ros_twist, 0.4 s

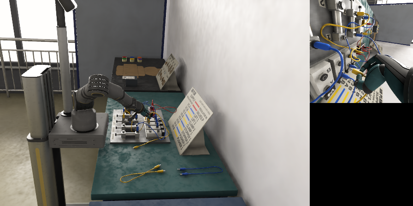R 433 142 130, 75 7 -66, -9 100 0, 1, tips 15 28 90, 16 46 92, 6 37 53. Base. Camera 308 -1295 832, 9 92 -39, 100 -8 6

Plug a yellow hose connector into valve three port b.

twist: {linear: {x: 0.007, y: 0.023, z: -0.061}, angular: {x: 0.03, y: -0.30, z: 0.02}}
gripper: {position: 0.000}
thumb: {thumb_x: 0.000, thumb_y: -0.008, thumb_z: 0.007}
index: {index_x: -0.003, index_y: 0.007, index_z: 0.010}
middle: {middle_x: 0.000, middle_y: 0.000, middle_z: 0.000}
cmd_vel: {linear: {x: 0.000, y: 0.000}, angular: {z: 0.000}}
